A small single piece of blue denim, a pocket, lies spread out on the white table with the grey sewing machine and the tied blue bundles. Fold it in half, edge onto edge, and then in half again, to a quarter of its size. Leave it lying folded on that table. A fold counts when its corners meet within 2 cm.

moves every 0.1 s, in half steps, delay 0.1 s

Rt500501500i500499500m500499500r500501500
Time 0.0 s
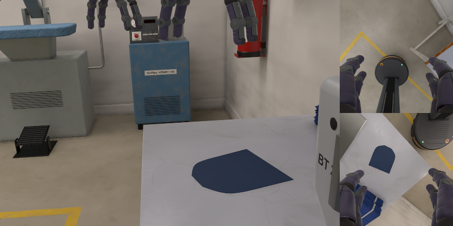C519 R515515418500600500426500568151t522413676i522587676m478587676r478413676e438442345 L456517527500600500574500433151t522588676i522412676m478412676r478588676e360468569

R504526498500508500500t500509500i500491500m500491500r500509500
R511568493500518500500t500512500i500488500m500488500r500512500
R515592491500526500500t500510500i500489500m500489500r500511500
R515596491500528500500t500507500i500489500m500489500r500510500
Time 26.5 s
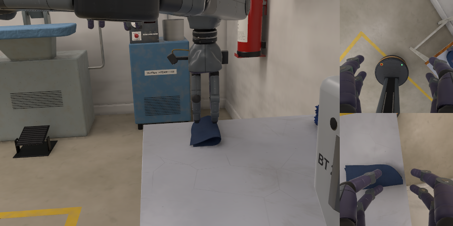C519 R520570466500600505513495599069t522456676i522544676m478544676r478455676e482493364 L456517527500600500574500433151t522588676i522412676m478412676r478588676e360468569

hold
hold
hold
R498514500
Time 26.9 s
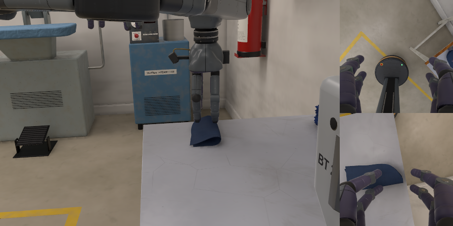C519 R520570466500600505514495599069t522456676i522544676m478544676r478455676e482493364 L456517527500600500574500433151t522588676i522412676m478412676r478588676e360468569

R496528498500502500500
R496526498
R498516498
R498508500
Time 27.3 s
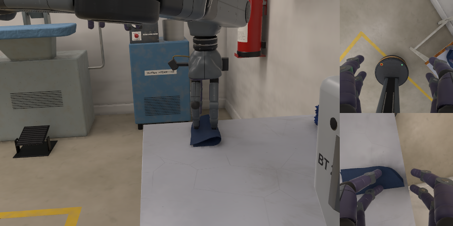C519 R520575465500600505515495599069t522456676i522544676m478544676r478456676e482493364 L456517527500600500574500433151t522588676i522412676m478412676r478588676e360468569

R498506500500498500500
R498506500500490500500
R496506500500480500500
R492504501502476500500
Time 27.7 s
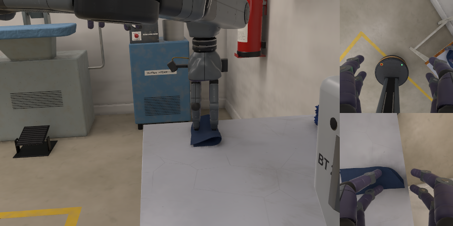C519 R519575465501600504510496599069t522456676i522544676m478544676r478455676e482493364 L456517527500600500574500433151t522588676i522412676m478412676r478588676e360468569

R490504501502476500500r500501500
R492504501
hold
R498504500500498502500r500502500
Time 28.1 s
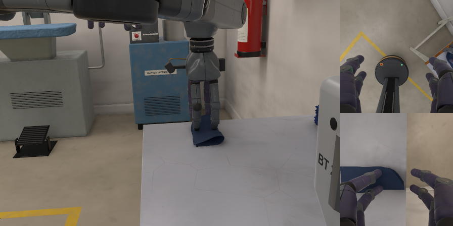C519 R518575465501600505497495600069t522456675i522544676m478544676r478455676e482493364 L456517527500600500574500433151t522588676i522412676m478412676r478588676e360468569

hold
hold
R500510518486500499500e526508538
R499516532470500499500e546520580
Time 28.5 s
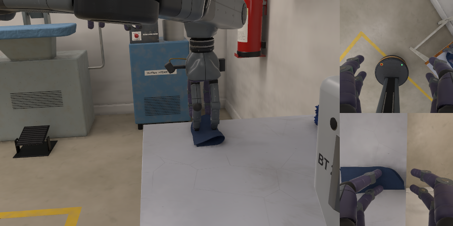C519 R518576465500600503497497600069t522456675i522544676m478544676r478456675e482493364 L456517526500600500574500433151t522588676i522412676m478412676r478588676e360468569

R499518532462500500500e547524594
R498520520462500500500t500502501i500497500m500497500r500504501e539518593
R497518514462500500500t500503500i500495499m500495499r500506500e530518588
R499518512462500500500t500506499i500490499m500490499r500512499e524520588
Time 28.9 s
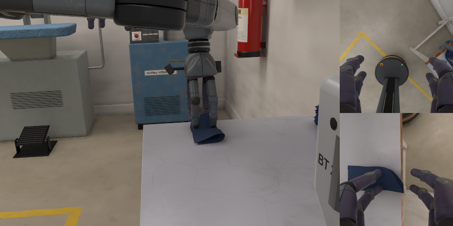C519 R517579470501597475497525597067t522457676i522543676m478543676r478455676e491497382 L456517527500600500574500433151t522588676i522412676m478412676r478588676e360468569

R500518516462500498500t500510498i500487498m500487498r500515498e521514592
R500516518462498498500t500509499i500488498m500488498r500515498e515518591
R500514518464498497500t500508499i500491498m500491498r500515498e509520592
R498516516464500499500t500508499i500493499m500493499r500513498e503516590
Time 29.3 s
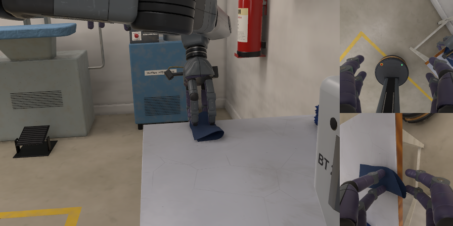C519 R517581472502586448497552586044t522466675i522529674m478529674r478465675e496501402 L456517527500600500574500433151t522588676i522412676m478412676r478588676e360468569

R498516516466500499500t500508499i500494499m500494499r500512498e501498594
R497514514468500499500t500507499i500495500m500495500r500512498e499476593
R501506510482500498500t500508499i500496500m500496500e497482555
R503502506i500496500m500496500r500511498e498492518
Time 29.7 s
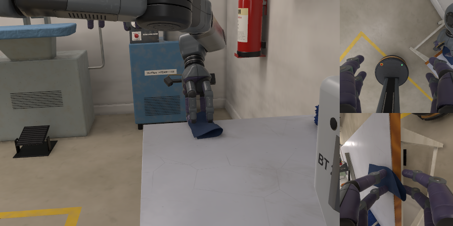C519 R517582475502570428498572570033t522471674i522522673m478522673r478471674e496500423 L456517527500600500574500433151t522588676i522412676m478412676r478588676e360468569

R502502500t500507499i500496499m500496499r500510498e500496502
R500500500502498500500t500507499i500496499m500496499r500510498e502498498
R500500502i500496500m500496500e502496498
R500500504t500506499r500509499e500494500
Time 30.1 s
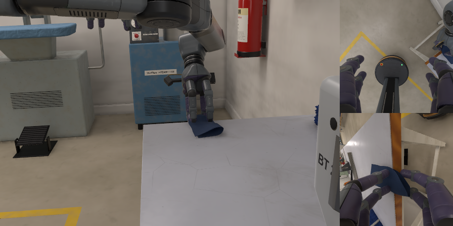C519 R517581475503569428498572569023t522476674i522518672m478517672r478477674e496499425 L456517526500600500574500433151t522588676i522412676m478412676r478588676e360468569

R500500504t500506499i500497500m500497500r500508499e500494502
R500500502i500497500m500497500r500508499
R500498502t500505499i500497499m500497499r500509498
R500498502t500505500i500497500m500497500
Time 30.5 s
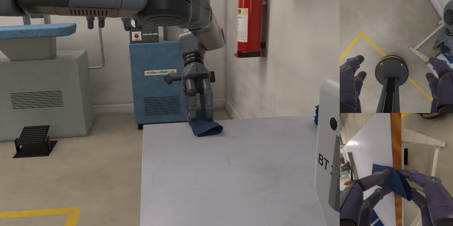C519 R517580476503569428498572569013t522481673i522514672m478513672r478482674e496498426 L456517526500600500574500433151t522588676i522412676m478412676r478588676e360468569

R500498502t500505500i500497500m500497500r500508498
R500496502i500497500m500497500
R500496502t500505499i500496499m500496499r500507498e500490502
R500496502t500505499i500496499m500496499r500507499
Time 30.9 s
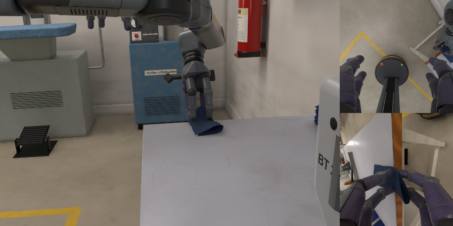C519 R517580476503569428498572569007t522485674i522511672m478510672r478486673e496497426 L456517527500600500574500433151t522588676i522412676m478412676r478588676e360468569

R500494502i500496499
R500494500t500504499m500497500r500505499
R500494500t500505499i500496500m500496500r500505499
R500496500m500495499r500505498
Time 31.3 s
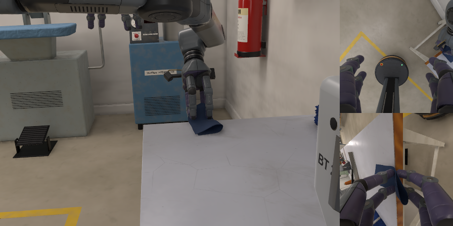C519 R517578476503570428498572570002t522487674i522509672m478509673r478489673e496496426 L456517527500600500574500433151t522588676i522412676m478412676r478588676e360468569

Ri500496499m500495498r500506498
Rt500505498i500495498m500494498r500507497
hold
hold
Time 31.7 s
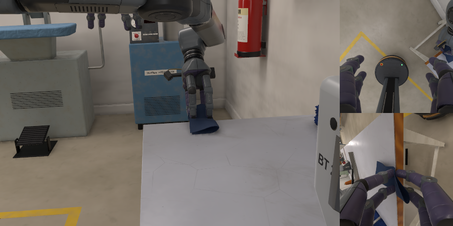C519 R517578476503570428498572570000t522488674i522508672m478509673r478489674e496496426 L456517527500600500574500433151t522588676i522412676m478412676r478588676e360468569

R500492496516500500500i500495499e505470469
R499484492532500501500e509458429
R499480486538500502500r500508498e505472409
R498484484538500502500m500494498
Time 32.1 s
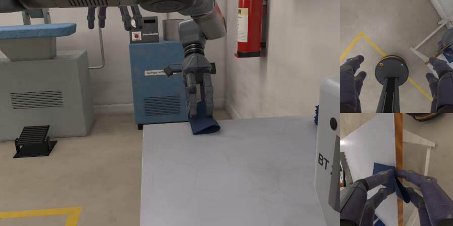C519 R517576476503580440497560580000t522488674i522508673m478509673r478489674e497491419 L456517527500600500574500433151t522588676i522412676m478412676r478588676e360468569

R503482486540502502500r500508497
R501484486538502502500t500506499i500495498
R501484486538500502500
R500484484538500502500t500506498i500494498m500492497r500508497
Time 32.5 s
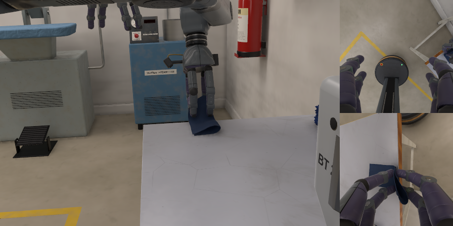C519 R517573473502595469497531595000t522489675i522508673m478509674r478490674e495489392 L456517527500600500574500433151t522588676i522412676m478412676r478588676e360468569

R500484482538500502500i500493497r500509496
R500486482538500502500t500506497
R500486482538500502500m500492497
R500486482538500502500
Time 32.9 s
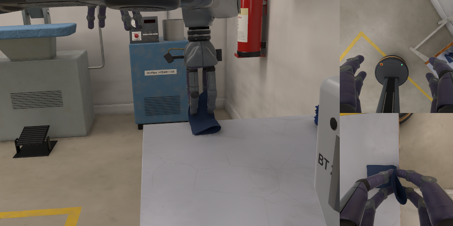C519 R518570470501600498496502600000t522490675i522509674m478509674r478490674e487490371 L456517527500600500574500433151t522588676i522412676m478412676r478588676e360468569

R500488480538500502500t500506498r500509497
R500488478538500502500
R502488478538500502500
R502488478536500503500i500492497m500491497
